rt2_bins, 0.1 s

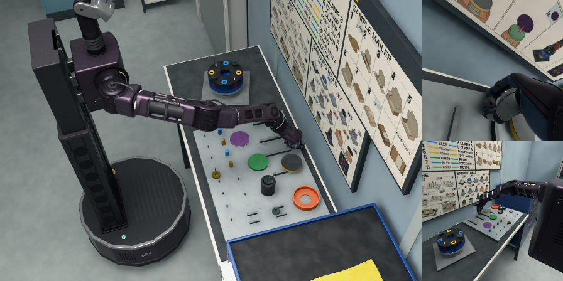R 656 -314 37, 0 0 -100, 85 -52 0, 19, tips 13 22 104, 20 53 106, 5 54 105, -9 33 54, -18 33 49. Base. Camera 129 -1400 1577, 12 61 -78, 96 -28 -7

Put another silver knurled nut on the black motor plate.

0 129 128 129 128 128 128 242 128 128 128 128 128 128 128 128 128 128 128 128 128 128 128 128 128 128
